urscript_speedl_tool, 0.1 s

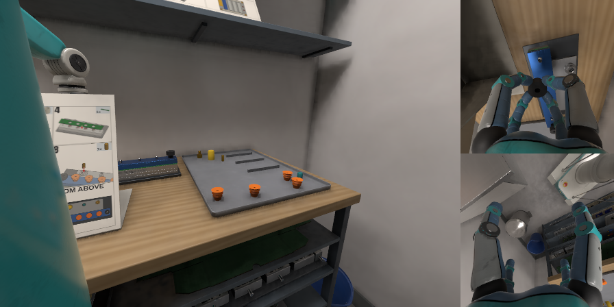R 400 74 8, 0 100 0, -64 0 77, 126, tips 0 -73 123, 72 0 123, 0 72 123, -72 0 123. L -418 107 493, 0 100 1, -83 0 55, 24, tips 0 19 121, 19 0 121, 0 -18 121, -19 0 121. Base. Head 50 15. Camera 1118, 0 26 97, 100 0 0

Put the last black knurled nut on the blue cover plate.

speedl(in_tool([0.003, 0.000, -0.001, 0.00, 0.00, 0.00]), a=5) # right
rq_move(0) # right
set_thumb([0.000, 0.000, 0.000]) # right
set_index([0.000, 0.000, 0.000]) # right
set_middle([0.000, 0.000, 0.000]) # right
set_ring([0.000, 0.000, 0.000]) # right
speedl(in_tool([0.040, 0.056, 0.031, 0.02, 0.01, 0.17]), a=5) # left
rq_move(235) # left
set_thumb([0.000, 0.000, 0.000]) # left
set_index([0.000, 0.000, 0.000]) # left
set_middle([0.000, 0.000, 0.000]) # left
set_ring([0.000, 0.000, 0.000]) # left
set_base([0.000, 0.000, 0.00])
set_head([0.00, 0.00])
